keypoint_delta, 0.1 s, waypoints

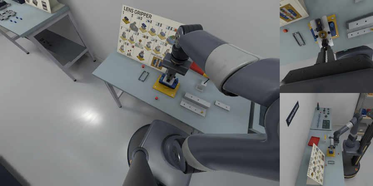R 157 447 311, 0 100 0, 87 0 -50, 9. Base. Head 30 64. Camera 611, 0 90 44, 100 0 0

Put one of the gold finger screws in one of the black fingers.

R499502500505501498497501502 B500500500 E499500
